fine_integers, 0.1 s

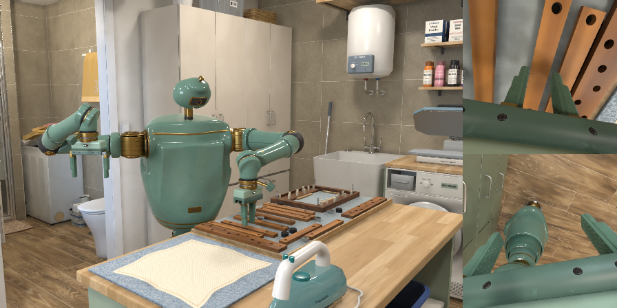R 268 -421 212, 0 0 -100, -50 -87 0, 110. L 508 92 47, 0 0 -100, 47 -88 0, 31. Base. Camera 1829 -498 497, -92 37 -14, 37 93 0
26760,-42056,21198,30334,-8141,-1,11000,50753,9250,4697,30460,7577,-13,3098,0,0,0

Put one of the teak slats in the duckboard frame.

26744,-42047,21194,30334,-8139,-5,11000,50779,9242,3888,30462,7580,-17,3098,-2,-3,1
